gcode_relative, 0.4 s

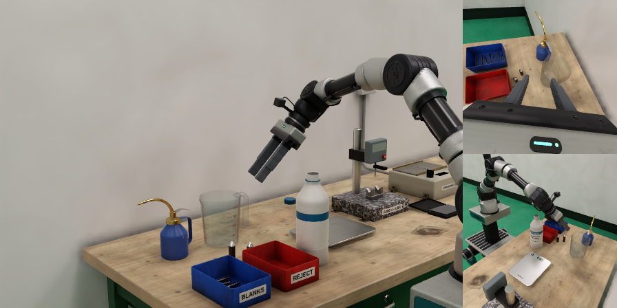R 701 54 220, 26 59 -77, 92 -39 2, 58. Camera -643 1166 689, 77 -59 -23, -61 -79 -2

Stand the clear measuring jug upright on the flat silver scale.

G91 G1 X11.2 Y16.3 Z-19.5 A0.2 B-0.8 C0.9 S57.9
